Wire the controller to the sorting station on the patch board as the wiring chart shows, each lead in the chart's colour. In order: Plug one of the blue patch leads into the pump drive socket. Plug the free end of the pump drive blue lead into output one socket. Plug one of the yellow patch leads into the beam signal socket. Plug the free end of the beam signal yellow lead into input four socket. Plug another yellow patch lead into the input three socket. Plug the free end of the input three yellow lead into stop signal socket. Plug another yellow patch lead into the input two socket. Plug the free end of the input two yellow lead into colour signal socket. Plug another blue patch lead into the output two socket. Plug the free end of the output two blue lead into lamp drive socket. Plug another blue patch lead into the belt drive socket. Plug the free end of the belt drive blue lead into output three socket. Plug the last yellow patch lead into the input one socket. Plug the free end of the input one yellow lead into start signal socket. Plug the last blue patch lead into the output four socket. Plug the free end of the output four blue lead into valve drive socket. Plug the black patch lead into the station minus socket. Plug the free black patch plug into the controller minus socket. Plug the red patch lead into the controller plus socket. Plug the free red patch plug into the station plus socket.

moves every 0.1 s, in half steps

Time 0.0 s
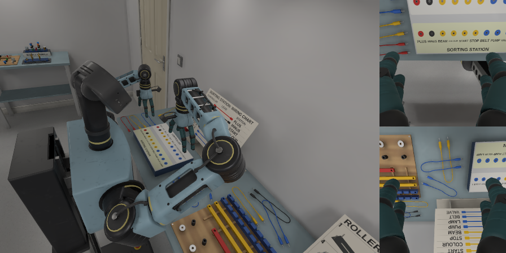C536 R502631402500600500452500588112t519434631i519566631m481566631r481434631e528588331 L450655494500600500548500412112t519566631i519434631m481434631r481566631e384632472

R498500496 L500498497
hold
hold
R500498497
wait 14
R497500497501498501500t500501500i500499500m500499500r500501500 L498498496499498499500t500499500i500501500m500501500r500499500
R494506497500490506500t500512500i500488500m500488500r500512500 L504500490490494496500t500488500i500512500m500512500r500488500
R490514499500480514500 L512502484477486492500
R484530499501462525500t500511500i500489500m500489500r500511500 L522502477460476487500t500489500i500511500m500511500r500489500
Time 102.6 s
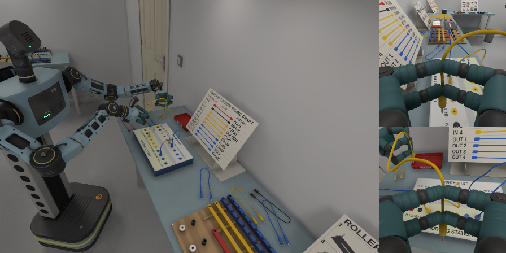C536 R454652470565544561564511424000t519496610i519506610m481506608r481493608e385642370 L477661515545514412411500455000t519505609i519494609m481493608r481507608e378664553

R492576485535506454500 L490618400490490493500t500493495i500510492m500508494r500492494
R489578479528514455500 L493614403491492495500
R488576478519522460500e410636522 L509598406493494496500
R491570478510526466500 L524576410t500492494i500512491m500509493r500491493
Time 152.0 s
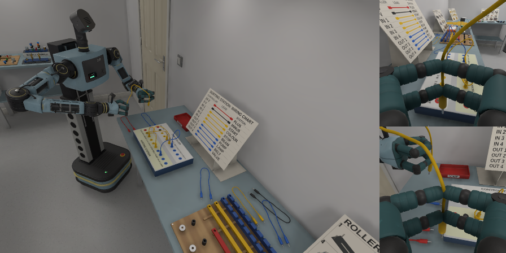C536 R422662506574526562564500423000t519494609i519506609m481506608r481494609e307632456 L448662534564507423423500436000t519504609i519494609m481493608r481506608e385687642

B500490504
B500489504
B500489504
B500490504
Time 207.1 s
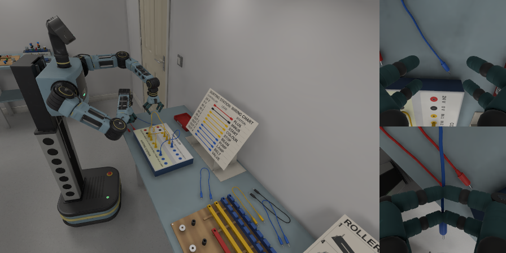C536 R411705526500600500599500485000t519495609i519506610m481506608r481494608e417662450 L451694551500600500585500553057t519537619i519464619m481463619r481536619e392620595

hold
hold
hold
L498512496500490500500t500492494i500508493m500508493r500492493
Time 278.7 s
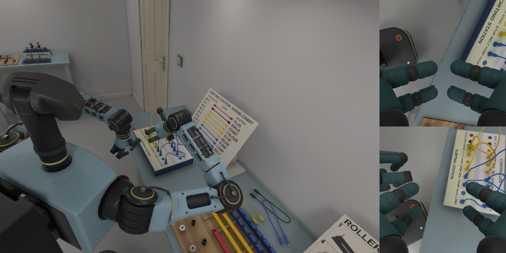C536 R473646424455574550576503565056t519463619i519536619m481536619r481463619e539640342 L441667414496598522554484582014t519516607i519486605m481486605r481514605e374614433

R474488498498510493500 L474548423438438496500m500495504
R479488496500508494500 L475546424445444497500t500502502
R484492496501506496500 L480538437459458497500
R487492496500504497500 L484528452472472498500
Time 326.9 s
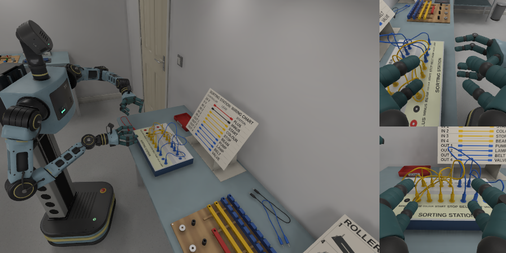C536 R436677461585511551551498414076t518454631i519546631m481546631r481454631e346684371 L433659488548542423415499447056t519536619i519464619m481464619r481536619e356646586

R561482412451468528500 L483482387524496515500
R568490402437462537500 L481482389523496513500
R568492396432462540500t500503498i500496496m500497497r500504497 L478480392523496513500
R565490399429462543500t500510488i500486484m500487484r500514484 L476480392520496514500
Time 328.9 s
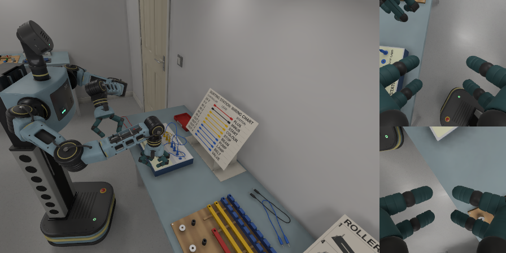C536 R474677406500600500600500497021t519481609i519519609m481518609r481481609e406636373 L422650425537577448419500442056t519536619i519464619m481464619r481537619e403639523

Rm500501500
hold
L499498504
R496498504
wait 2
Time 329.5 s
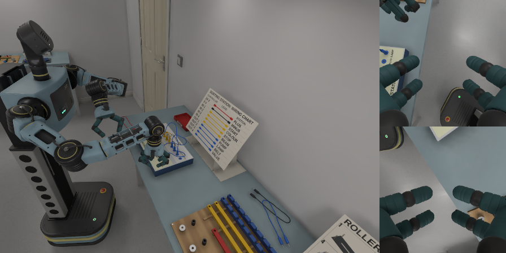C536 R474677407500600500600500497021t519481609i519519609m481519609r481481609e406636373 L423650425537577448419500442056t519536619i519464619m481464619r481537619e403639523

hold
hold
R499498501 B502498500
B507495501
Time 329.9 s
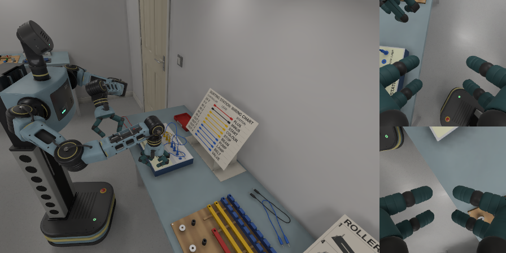C536 R474676407500600500600500497021t519481609i519519609m481519609r481481609e407636373 L423650425538577448419500442056t519536619i519464619m481464619r481537619e403639523

B513490503
L503500500 B518485504
B524481504
B529477505
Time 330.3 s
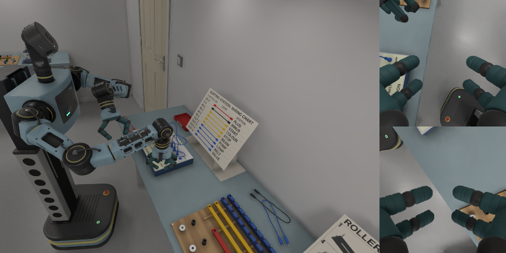C536 R483676403500600500600500498021t519481609i519519609m481519609r481481609e416636369 L431650421538577448419500441056t519536619i519464619m481464619r481537619e410639519

B533473506
B538470507
B542467508
B546464508
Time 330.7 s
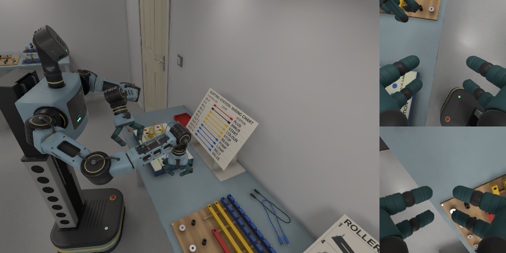C536 R500676396500600500600500500021t519481609i519519609m481519609r481481609e434636360 L448650412539577449420500440056t519536619i519464619m481464619r481537619e426639510

B549461509
B552459509
B555457510
B557456510
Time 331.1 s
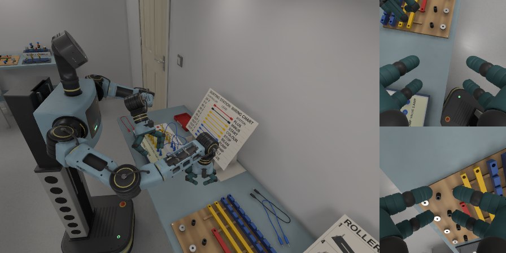C536 R526676385500600500600500503021t519481609i519519609m481519609r481481609e460636348 L473650401540577450422500437056t519536619i519464619m481464619r481537619e448639498

B558455511
B558454511
B558453511
R496498502 B558454510
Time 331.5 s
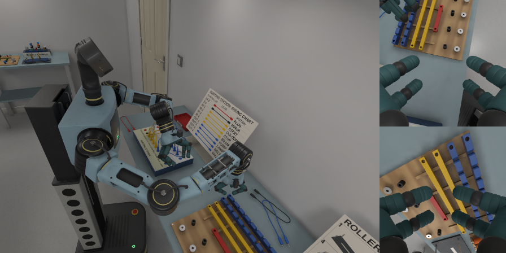C536 R559677374500600500600500507021t519481609i519519609m481519609r481481609e490636336 L506650387542577451424500435056t519536619i519464619m481464619r481537619e473639485

B558455510
B556456510
B554457510
B552459510
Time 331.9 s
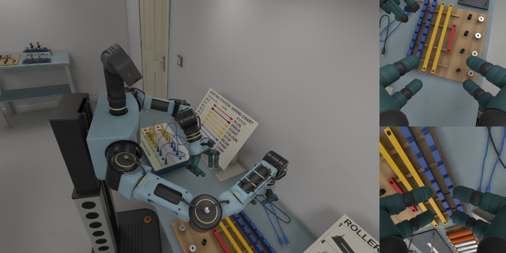C536 R587677365500600500600500509021t519481609i519519609m481519609r481481609e520636325 L533650377543577453426500433056t519536619i519464619m481464619r481537619e498639473

B549462509
B545465508
B541468507
B537470507
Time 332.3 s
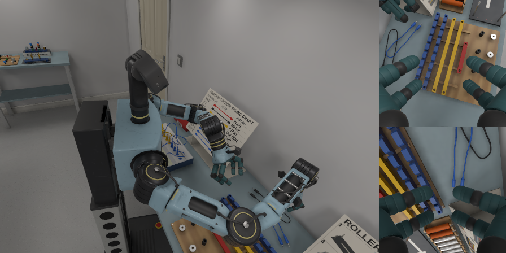C536 R609677358500600500599500512021t519481609i519519609m481519609r481481609e544636316 L555650369545577454428500431056t519536619i519464619m481464619r481537619e519639464

B532474506
B527478505
B522482504
B517486503
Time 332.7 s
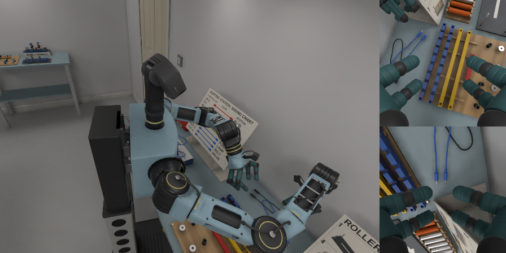C536 R622677355500600500599500513021t519481609i519519609m481519609r481481609e559636311 L568650364545577454429500430056t519536619i519464619m481464619r481537619e532639459

B512491502
B506496501
hold
hold
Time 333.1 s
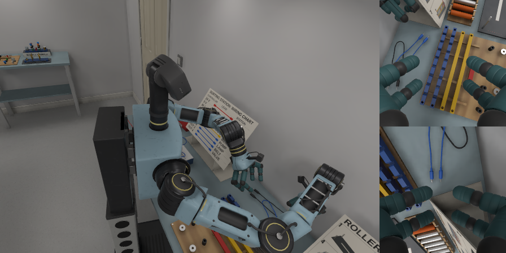C536 R625677354500600500599500513021t519481609i519519609m481519609r481481609e563636310 L571650364545577455429500430056t519536619i519464619m481464619r481537619e535639458

hold
hold
hold
hold
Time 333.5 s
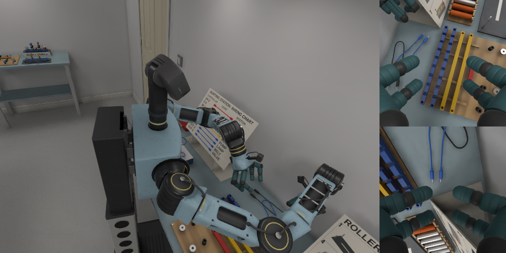C536 R625677354500600500599500513021t519481609i519519609m481519609r481481609e563636310 L571650364545577455429500430056t519536619i519464619m481464619r481537619e535639458

hold
R496500502
R496514504
R495532509 L497500500
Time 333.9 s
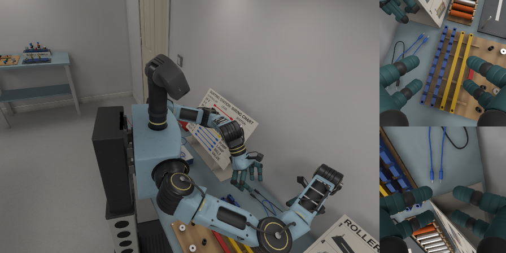C536 R624678354500600500599500513021t519481609i519519609m481519609r481481609e563636310 L571650364545577455429500430056t519536619i519464619m481464619r481537619e535639458

R495560514500502500500 L496500499
R493584519 L494498497
R492606517500504500500 L494498497
R492612514 L494498497
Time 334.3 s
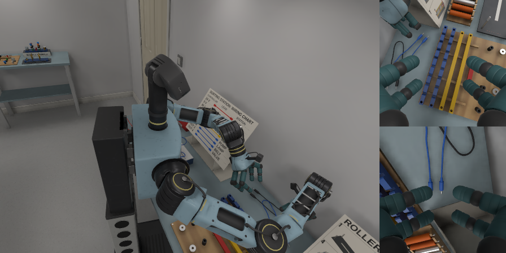C536 R624691357499600500599501512022t519481609i519519609m481519609r481481609e563642312 L570650363545577455429500430056t519536619i519464619m481464619r481537619e535639457

R493604507501504499500 L494500497
R494588503 L494500497
R494568500500504497500
R494550500 L496498499
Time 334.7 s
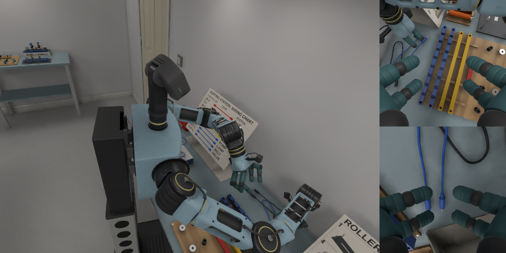C536 R623709358500600500600500510022t519481609i519519609m481519609r481481609e561648314 L570650362545577455429500430056t519536619i519464619m481464619r481537619e535639457

R497528500
hold
hold
hold
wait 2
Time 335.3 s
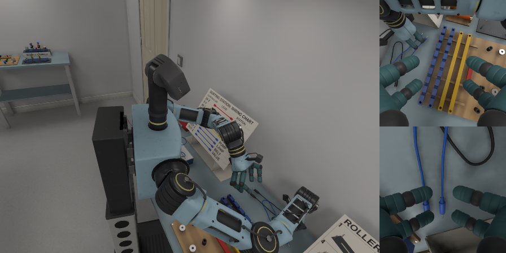C536 R623712358500600500600500509022t519481609i519519609m481519609r481481609e560650314 L570650362545577455429500430056t519536619i519464619m481464619r481537619e535639456

R496512502
R496528502
R496540502
R496540502
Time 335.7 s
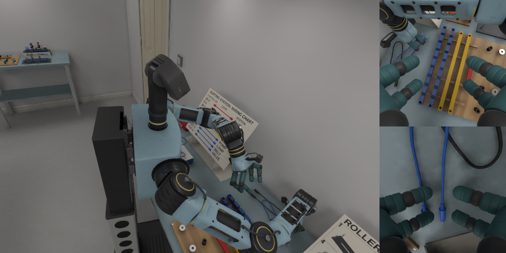C536 R623717358500600500600500509022t519481609i519519609m481519609r481481609e560651315 L570650362545577455429500430056t519536619i519464619m481464619r481537619e535639456

R496532502
R496522502t500505500i500495500m500495500r500505500
R497514500
R497508500i500495500m500495500r500505500e504494504
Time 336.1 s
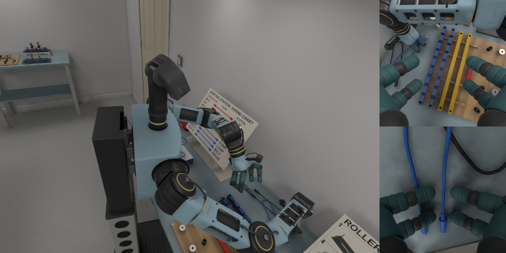C536 R623721358500600500600500509014t519485609i519515609m481515609r481484609e560653316 L570650362545577455429500430056t519536619i519464619m481464619r481537619e535639456

Rt500505500i500495500m500495500r500505500e503494503
Rt500505500i500495500m500495500r500505500
Ri500495500m500495500r500505500
Rt500505500i500495500m500495500r500505500
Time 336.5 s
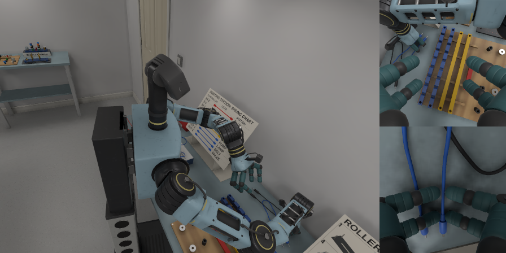C536 R623721358500600500600500509003t519490609i519510609m481510609r481490609e560652316 L570650362545577455429500430056t519536619i519464619m481464619r481537619e535639456

Rt500505500i500495500m500495500r500505500
Ri500495500m500501500r500499500
Rt500505500i500495500m500501500r500499500
Rt500505500i500495500
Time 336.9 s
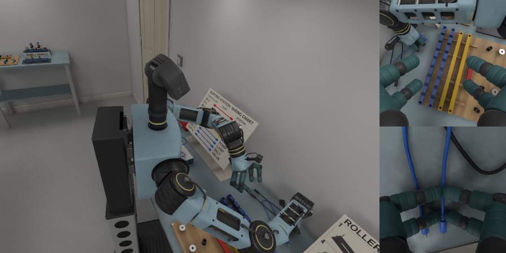C536 R623721358500600500600500509000t519494610i519507610m481510609r481490609e560652316 L570650362545577455429500430056t519536619i519464619m481464619r481537619e535639456

Rt500501499i500499499m500499499r500501499
Rt500506494i500490492m500490493r500510493
R499500501t500511489i500483484m500483486r500517486
R499494501t500514487i500479480m500480482r500520482
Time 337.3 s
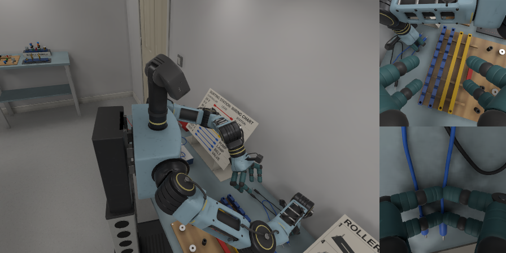C536 R623721358500600500600500509000t519495609i519506609m481506607r481494607e560652316 L570650362545577455429500430056t519536619i519464619m481464619r481537619e535639456

R497484500t500512489i500482483m500485487r500515487
R497478500t500510491i500484486m500486489r500514489
R496474502t500508494i500488490m500490493r500510493
R497474503t500506495i500490492m500492494r500508494
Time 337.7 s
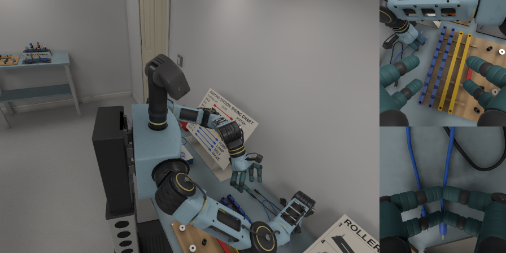C536 R623718358500600500600500509000t519495609i519506609m481506608r481493608e560651315 L570650362545577455429500430056t519536619i519464619m481464619r481537619e535639456

R497480503
Rt500507495
hold
hold
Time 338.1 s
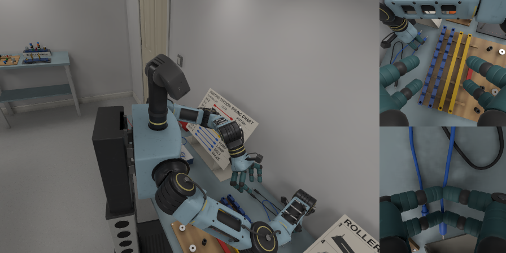C536 R623716358500600500600500509000t519495609i519506609m481506608r481493608e560651314 L570650362545577455429500430056t519536619i519464619m481464619r481537619e535639456

hold
hold
R496488502
R494476503
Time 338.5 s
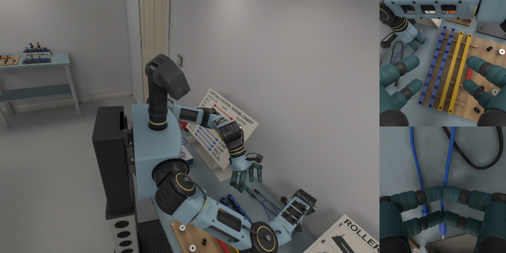C536 R623716358500600500600500509000t519495609i519506609m481506608r481493608e560650314 L570650362545577455429500430056t519536619i519464619m481464619r481537619e535639456

R492460509
R486448515
R481438523
R475430529501500501500t500508494i500488490m500490492r500510492
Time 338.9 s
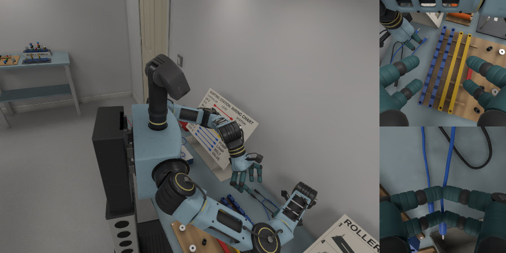C536 R621706361501600500600499509000t519495609i519506609m481506608r481493608e561648313 L570650362545577455429500430056t519536619i519464619m481464619r481537619e535639456

R474418533506500503500t500509492i500486488m500488490r500512490
R471404536510500501500t500511491i500484486m500486488r500514488
R469388542514500502500t500512490i500483484m500485486r500516486
R467376546520500502500t500513488i500481481m500483483r500517483e508466494
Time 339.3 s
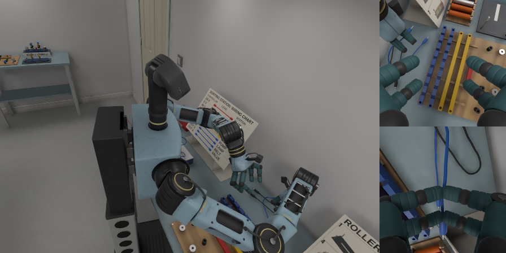C536 R616689367500600506600499509000t519495609i519506609m481506608r481494608e561645311 L570650362545577455429500430056t519536619i519464619m481464619r481537619e535639456

R474368545524500504500i500480480r500518483e511460500
R481364540527500503500m500482482
R480362539528500505500t500513488
R474362542530500503500
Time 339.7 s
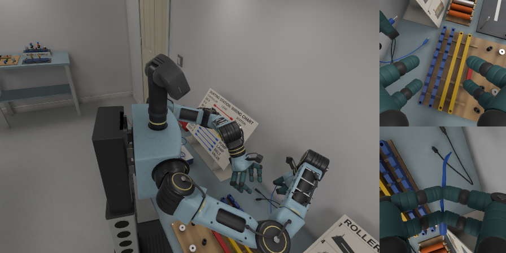C536 R612665375499597522600499509000t519495609i519506609m481506608r481494608e563638310 L570650362545577455429500430056t519536619i519464619m481464619r481537619e535639456

R470364543531500505500r500518482
R469366542531500505500
R476372535530500503500
R482378527527500503500e509456514
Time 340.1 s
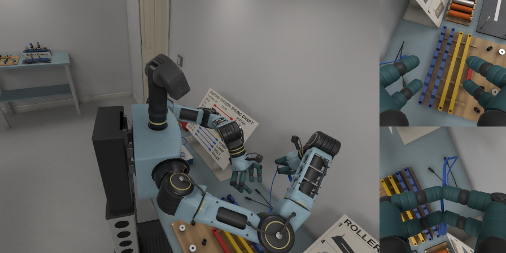C536 R608642382497592540600499509000t519495609i519506609m481506608r481494608e564632312 L570650362545577455429500430056t519536619i519464619m481464619r481537619e535639456

R478386526524500504500e506446505
R470392529523500502500e503450506
R461402532520500502500e505460513
R458410532516500501500e505468518
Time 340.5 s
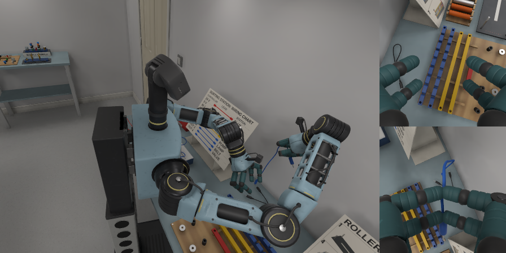C536 R603623387496586551600500508000t519495609i519506609m481506608r481494608e565624313 L570650362545577455429500430056t519536619i519464619m481464619r481537619e535639456

R463428528513498501500e505474518
R468442522510498501500
R475456518507500501500t500512489i500482482m500484484r500516484
R478462515506500500500t500510492i500485487m500487489r500513489
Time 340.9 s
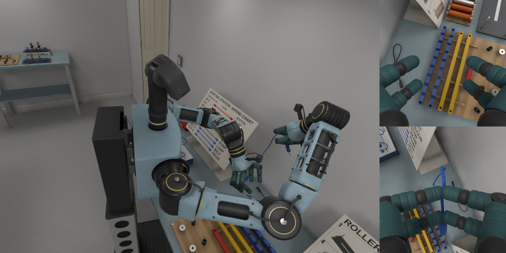C536 R598614390495583555600500509000t519495609i519506609m481506608r481494608e566620316 L570650362545577455429500430056t519536619i519464619m481464619r481537619e535639456

R482470513t500507495i500489491m500491493r500509493
R485476510503500500500i500490492m500492494r500508494
R490484507
hold
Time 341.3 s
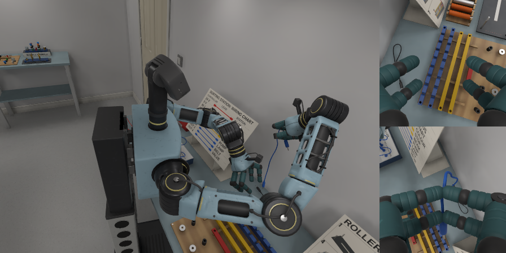C536 R596609392495582557600500509000t519495609i519506609m481506608r481494608e566618317 L570650362545577455429500430056t519536619i519464619m481464619r481537619e536639456

hold
hold
hold
hold
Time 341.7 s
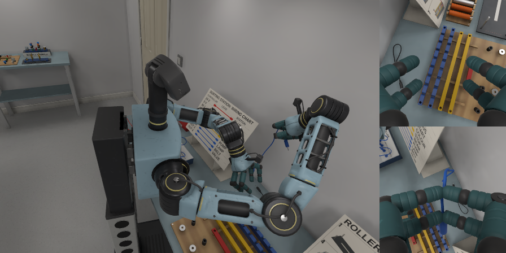C536 R596609392495582557600500509000t519495609i519506609m481506608r481494608e566618317 L570650362545577455429500430056t519536619i519464619m481464619r481537619e536639456

hold
hold
hold
hold
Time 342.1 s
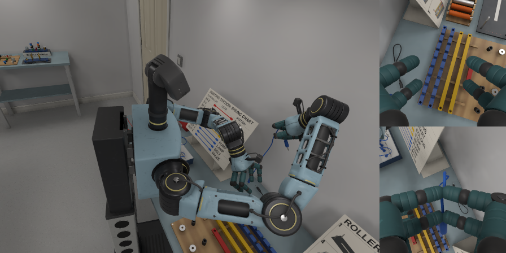C536 R596609392495582557600500509000t519495609i519506609m481506608r481494608e566618317 L570650362545577455429500430056t519536619i519464619m481464619r481537619e535639456

hold
hold
hold
R496498502 L499494518500498500500
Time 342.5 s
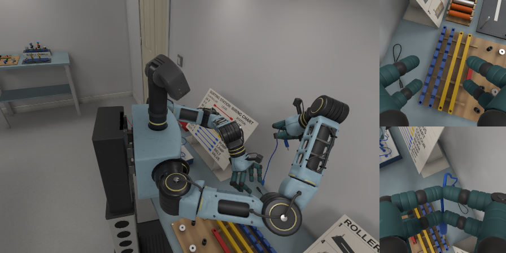C536 R596609392495582557600500509000t519495609i519506609m481506608r481494608e566618317 L570650362545577455429500430056t519536619i519464619m481464619r481537619e535639456

R493498502499498499500m500491493 L503488541501496499500
R492498503498496496500 L508480573507492498500
R490500505498494496500e498492496 L510474600511490500500
R489500503497492494500e497486492 L513468623516486501500
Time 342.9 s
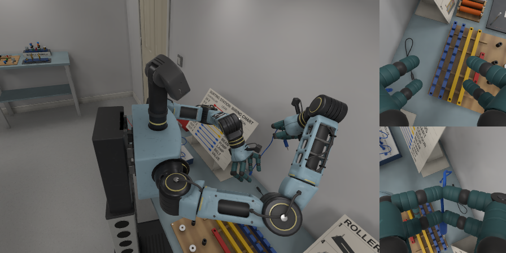C536 R595609392495583556599498511000t519495609i519506609m481506608r481493608e566617317 L572647376548578460432504426056t519536619i519464619m481464619r481537619e534639463

R487500502494490495500e496484493 L515464635519484504500
R484500499493488493500 L517462640523482505500
R482500499491488495500 L515462641524482509500
R482500499 L510470641526480513500e474454566
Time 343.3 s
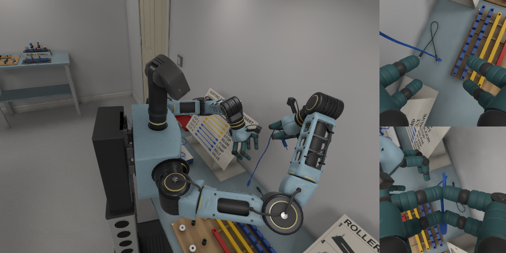C536 R593610392495585552598495518000t519495609i519506609m481506608r481493608e565615316 L575641400549584475440511421056t519536619i519464619m481464619r481537619e531634476

R483500500e497492494 L498484636526484516500e461442573
R483502500500504503500e495494485 L469524608529496525500e462444569
R480502501504510507500e492496476 L440564572531508534500e468456552
R480502498506512508500 L419594533530520544500e482482525
